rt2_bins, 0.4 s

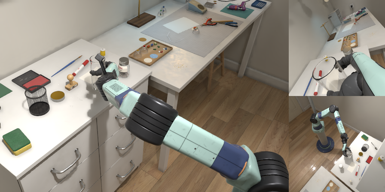R 656 434 933, 71 56 -42, 62 -79 0, 57, tips 15 16 124, 23 89 128, 6 86 125, -10 43 56, -22 42 51. Camera -394 440 1662, 75 -15 -64, -16 -99 5

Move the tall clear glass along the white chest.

0 138 119 115 128 128 128 143 128 128 128 128 128 128 128 128 128 128 128 128 128 128 128
